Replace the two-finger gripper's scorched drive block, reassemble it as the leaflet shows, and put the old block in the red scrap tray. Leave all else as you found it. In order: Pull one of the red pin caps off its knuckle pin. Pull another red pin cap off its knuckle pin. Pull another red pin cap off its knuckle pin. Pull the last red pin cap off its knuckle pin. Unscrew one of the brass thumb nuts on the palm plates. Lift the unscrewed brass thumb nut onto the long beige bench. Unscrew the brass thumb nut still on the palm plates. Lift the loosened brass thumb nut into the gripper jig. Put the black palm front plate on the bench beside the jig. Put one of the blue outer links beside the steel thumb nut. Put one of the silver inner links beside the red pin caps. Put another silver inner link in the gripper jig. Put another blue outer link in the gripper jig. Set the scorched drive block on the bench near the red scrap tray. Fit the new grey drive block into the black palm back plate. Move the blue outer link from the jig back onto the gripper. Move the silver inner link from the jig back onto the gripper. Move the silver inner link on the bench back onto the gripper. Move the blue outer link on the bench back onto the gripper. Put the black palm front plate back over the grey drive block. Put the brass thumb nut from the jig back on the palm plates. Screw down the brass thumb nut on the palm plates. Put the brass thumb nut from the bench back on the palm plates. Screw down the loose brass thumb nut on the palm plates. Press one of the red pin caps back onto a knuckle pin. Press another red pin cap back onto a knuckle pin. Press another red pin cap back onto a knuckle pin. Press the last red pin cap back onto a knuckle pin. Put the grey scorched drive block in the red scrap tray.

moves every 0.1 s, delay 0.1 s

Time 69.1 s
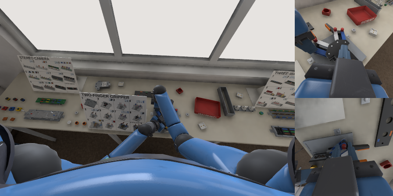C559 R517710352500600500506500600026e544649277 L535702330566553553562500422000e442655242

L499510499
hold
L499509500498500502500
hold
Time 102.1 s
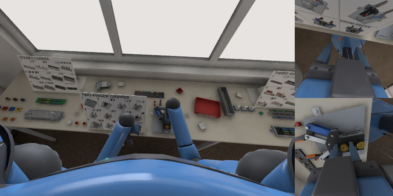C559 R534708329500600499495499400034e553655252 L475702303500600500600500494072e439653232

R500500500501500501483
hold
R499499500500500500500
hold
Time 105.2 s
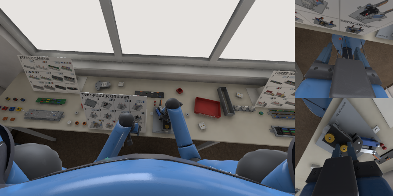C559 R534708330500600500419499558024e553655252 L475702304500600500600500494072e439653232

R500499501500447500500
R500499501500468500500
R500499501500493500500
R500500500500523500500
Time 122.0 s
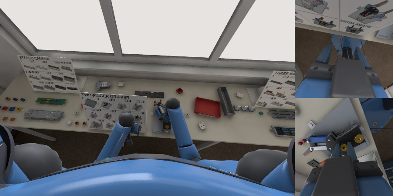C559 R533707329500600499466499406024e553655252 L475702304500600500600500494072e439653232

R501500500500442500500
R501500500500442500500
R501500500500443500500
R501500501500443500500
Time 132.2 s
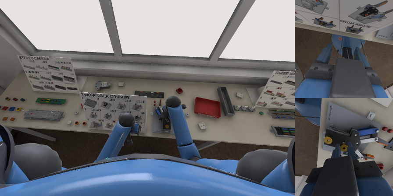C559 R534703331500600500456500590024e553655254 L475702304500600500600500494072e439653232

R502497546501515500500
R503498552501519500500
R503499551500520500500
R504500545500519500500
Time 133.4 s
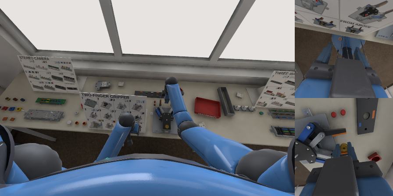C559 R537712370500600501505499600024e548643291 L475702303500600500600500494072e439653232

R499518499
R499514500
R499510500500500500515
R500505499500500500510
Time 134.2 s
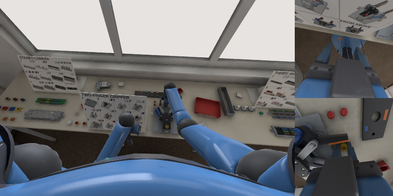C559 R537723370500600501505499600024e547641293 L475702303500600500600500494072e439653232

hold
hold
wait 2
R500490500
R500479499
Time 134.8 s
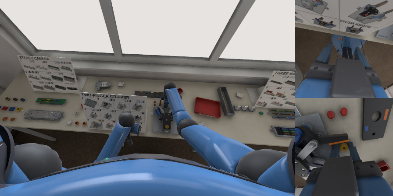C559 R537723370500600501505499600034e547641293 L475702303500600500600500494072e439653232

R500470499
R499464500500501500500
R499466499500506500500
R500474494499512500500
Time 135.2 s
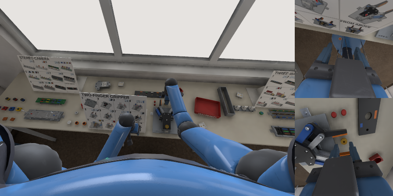C559 R536710370500600502506498600034e548643290 L475702303500600500600500494072e439653232

R499482488499521500500
R498488482500529500500
R498494476500537500500
R499498473499543500500
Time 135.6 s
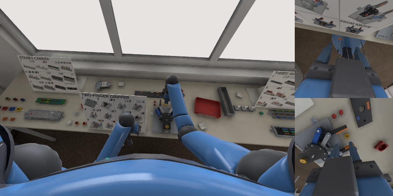C559 R536701364500600501536498593034e548646285 L475702303500600500600500494072e439653232

R499500474499544500500
R498500476500545500500
R498499477500545500500
R498499476500545500500
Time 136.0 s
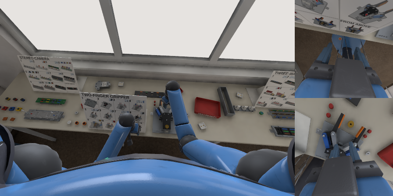C559 R536701353501600501586499551034e549650275 L475702304500600500600500494072e439653232

R498500477500545500500
R499500478500545501500
R500500478500545501500
R499500478499545500500
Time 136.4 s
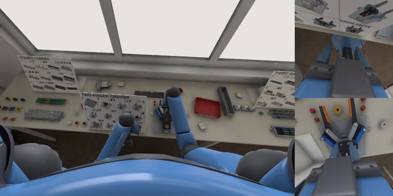C559 R535701342501600501599499484034e551653265 L475702303500600500600500494072e439653232

R498500477499545500500
R498500476500545500500
R498501474500545500500
R498500473500544500500
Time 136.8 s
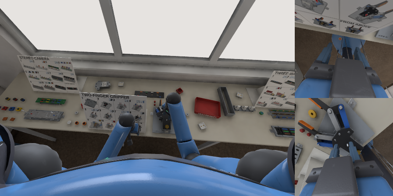C559 R534701332501600499565499424034e552654255 L475702303500600500600500494072e439653232

R497499472500541500500
R496499473500536500500
R497499479500526500500
R499500487500515501500
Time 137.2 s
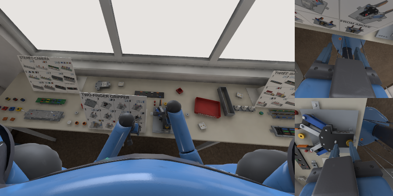C559 R532701320501600499509499400034e555655245 L475702303500600500600500494072e439653232

R500500494500506501500
R501500498499502500500
hold
hold
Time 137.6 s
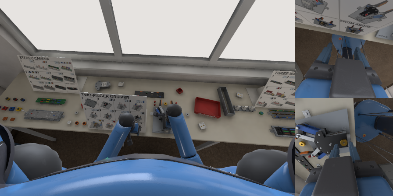C559 R532700316500600499495499400034e556655241 L475702303500600500600500494072e439653232

hold
R500505499
R501511499
R502513499
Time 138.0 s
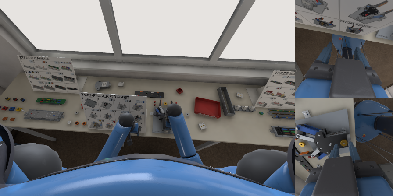C559 R532701316500600499495499400034e556655241 L475702303500600500600500494072e439653232

R501512500501500500500
R501510500
R501507500
R500503500
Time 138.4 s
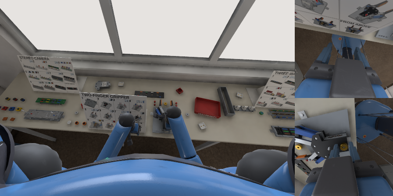C559 R533707316500600499495499400034e556655240 L475702303500600500600500494072e439653232

hold
R500500500
R500500500500500500483
hold
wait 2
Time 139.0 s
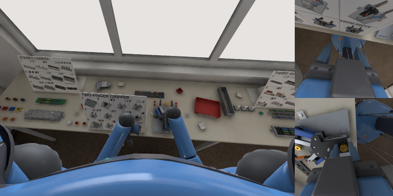C559 R533708316500600499495499400034e557655240 L475702303500600500600500494072e439653232

hold
hold
hold
R500500500500500500492
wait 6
R500501500500475500500
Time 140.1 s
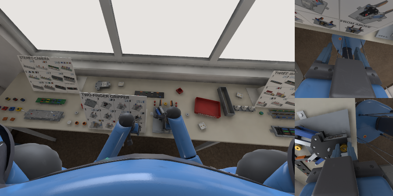C559 R533708316500600499495499400024e556655240 L475702303500600500600500494072e439653232

R500500500500451500500
R500500500500444500500
R499501499500443500500
R499501499500443500500
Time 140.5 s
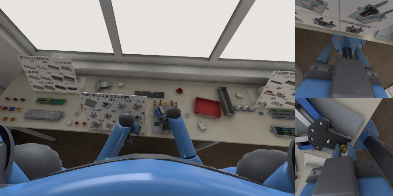C559 R533708316500600500560499420024e556655240 L475702303500600500600500494072e439653232

R500501499500443500500
R500501499500443500500
R500501499500443500500
R500501499500443500500
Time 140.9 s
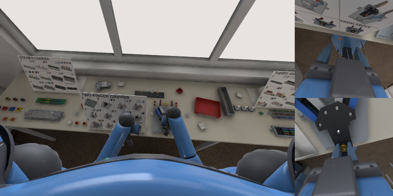C559 R534708316501600500600499494024e557655240 L475702303500600500600500494072e439653232

R501500499500443500500
R501500499500443500500
R501501499500444500500
R501501499500444499500
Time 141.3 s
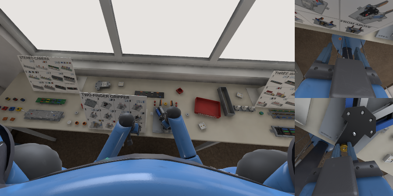C559 R534708316500600501568499573024e557655240 L475702303500600500600500494072e439653232

R502501499500443499500
R502501499500443500500
R502501500500443500500
R502501500500443500500
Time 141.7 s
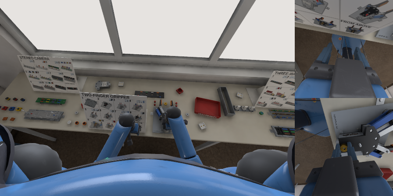C559 R534708317499600501488499599024e557655240 L475702303500600500600500494072e440653232

R502501500500443499500
R502501501500444500500
R502501501500443500515
R501501502501443500508
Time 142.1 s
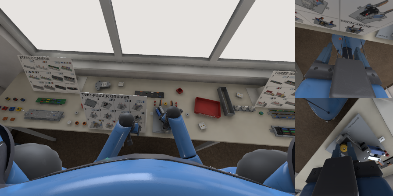C559 R533708317499600500416499555024e557655240 L475702304500600500600500494072e439653232

R501501502501447500500
R501500502501467500500
R501501502501493500500
R500501501500523500500
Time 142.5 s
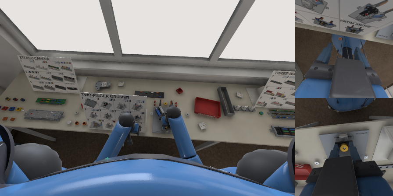C559 R533708317499600500400499496034e556655240 L475702304500600500600500494072e439653232

R500500500500547500500
R500499499500556500500
R500499499500557500500
R500499500500558500500
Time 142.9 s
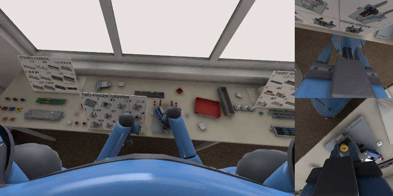C559 R533708317499600500421499561032e556655240 L475702303500600500600500494072e439653232

R500500500500558500500
R500500500500558500500
R499500500500557500500
R499500499500557500500
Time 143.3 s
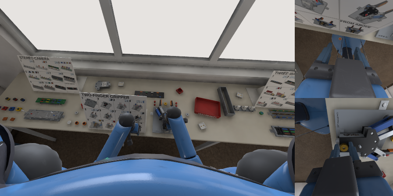C559 R534708317500600501497499600032e556655240 L475702303500600500600500494072e439653232

R500500499499558500500
R500499500499558500500
R499500500500557500500
R500500500500557500500
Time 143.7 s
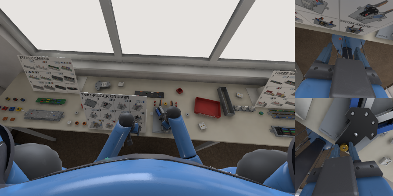C559 R534708316500600500576500565032e556655240 L475702303500600500600500494072e439653232

R500500500500558500500
R500500501500558500500
R501500500500557500500
R500500500500557500500
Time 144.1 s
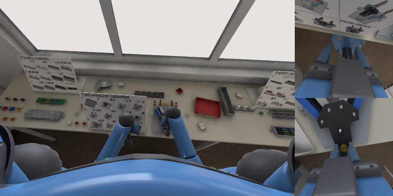C559 R534708316501600500599499483032e556655240 L475702303500600500600500494072e439653232

R499500500500558500500
R500500500500558500500
R500500499500557500500
R500499500500558500500
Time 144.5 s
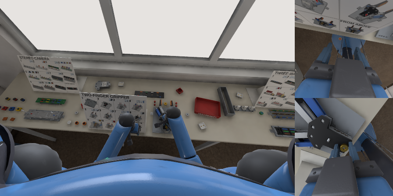C559 R533708316501600499549499413032e556655240 L475702303500600500600500494072e439653232

R500499500500558500500
R500500500500557500500
R499500500500557500500
R500499500500558500500
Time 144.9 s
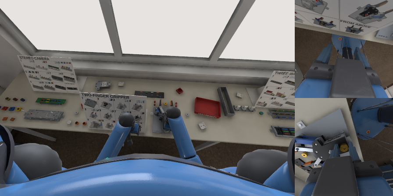C559 R533708316500600499464499407032e556655240 L475702303500600500600500494072e439653232

R500499500500554500486
R500500500500533500500
R500500500500511500500
hold
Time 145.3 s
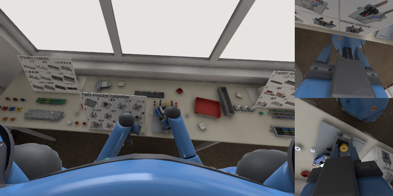C559 R533708316499600499416499446032e556655240 L475702303500600500600500494072e439653232

hold
hold
hold
hold
hold
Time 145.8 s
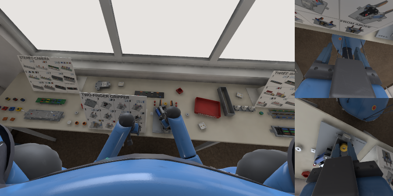C559 R533708316499600499416499446024e556655240 L475702303500600500600500494072e439653232

hold
R500500500500500500492
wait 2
R500500500501475500500
R501499499501451500500
R501499500500444500500
R501499500500443499500
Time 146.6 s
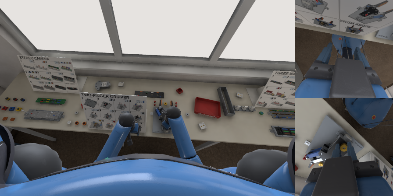C559 R533708316499600500441499419024e557655240 L475702303500600500600500494072e439653232

R500500500500442500500
R500500500500442500500
R501499501500442500500
R501499501500443500500
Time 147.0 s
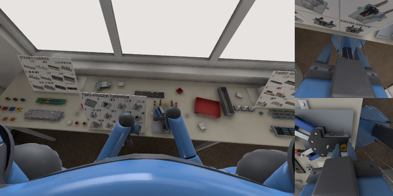C559 R533708316500600499525499403024e556655240 L475702304500600500600500494072e439653232

R501500501500443500500
R500500501500442500500
R500500501500442500500
R500501501500443500500
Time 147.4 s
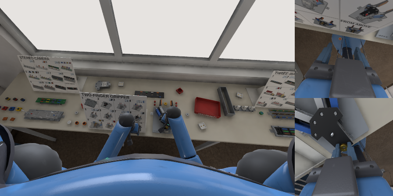C559 R534708316501600499591499458024e557655240 L475702304500600500600500494072e439653232

R500501501500443500500
R500501501500442500500
R500500501500442500500
R500500501500442500500
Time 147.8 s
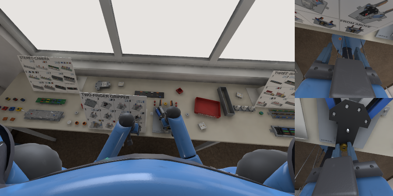C559 R534708316501600500590499544024e556655241 L475702304500600500600500494072e439653233

R499500501500442500500
R499500501500443500500
R500500501500443501500
R500500500500442501500
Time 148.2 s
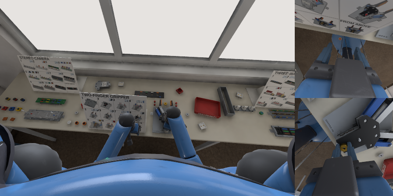C559 R534708317501600501523499597024e556655240 L475702304500600500600500494072e439653232

R500500501500442500500
R500500501500442500500
R500500501500442500500
R500500500500443500514
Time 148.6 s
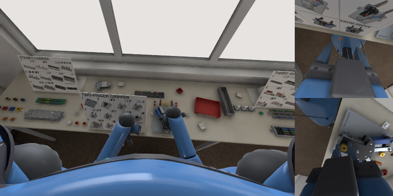C559 R533708317499600500439499579024e556655240 L475702304500600500600500494072e439653232

R500500500500443500508
R500500500500446500500
R500500500500466500500
R500500500500493500500
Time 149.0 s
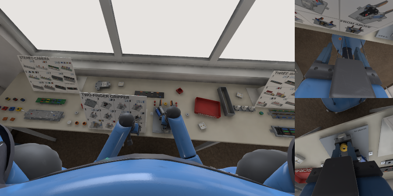C559 R533708317499600500400499506025e556655240 L475702303500600500600500494072e439653232

R500500500500523500500
R500500500500546500500
R500500499500556500500
R500499499500558500500
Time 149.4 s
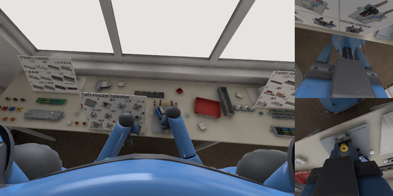C559 R533708317499600500405499531032e556655240 L475702303500600500600500494072e439653232

R500499499500558500500
R500500500500558500500
R500500500500557500500
R500499500500558500500
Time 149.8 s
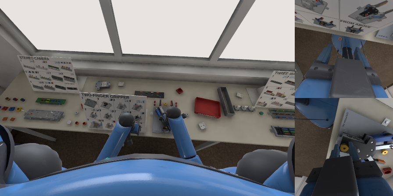C559 R534708317499600501465499594032e556655240 L475702303500600500600500494072e439653232

R500499500500558500500
R500500500500557500500
R500500500500557500500
R500500500500558500500
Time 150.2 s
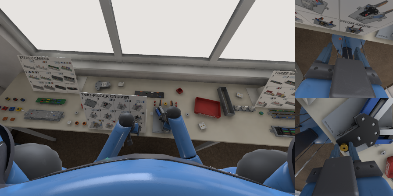C559 R534707316500600501550499587032e556655240 L475702303500600500600500494072e439653232

R500500500500558500500
R500500500500557500500
R500500500500558500500
R499500500500558500500
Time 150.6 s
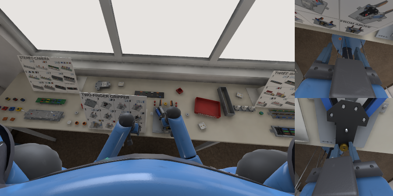C559 R534708316501600501599499516032e557655240 L475702303500600500600500494072e439653232

R500500500500557500500
R500500500500557501500
R500500500500558501500
R500500500500557500500
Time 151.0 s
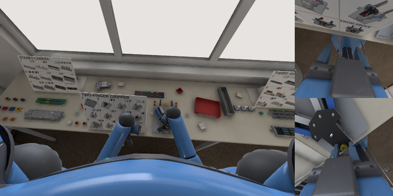C559 R533708316501600500575499434032e556655240 L475702303500600500600500494072e439653232

R500500500500557500500
R500500500500558500500
R501499500500558500500
R500499500500557500500
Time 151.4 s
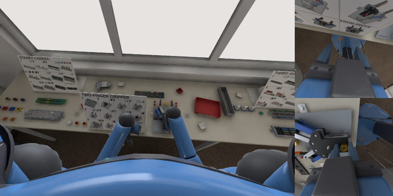C559 R533708316500600499496499400032e556655240 L475702303500600500600500494072e439653232

R500499500500558500500
R500500500500554500486
R500500500500533500500
R500500500500511500500
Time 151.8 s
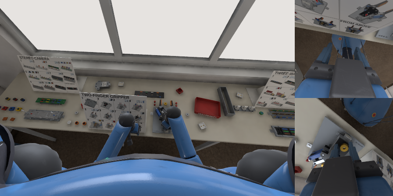C559 R533708316499600499421499438032e556655240 L475702303500600500600500494072e439653232

hold
hold
hold
R501499500500475500492
R501499501500451500500
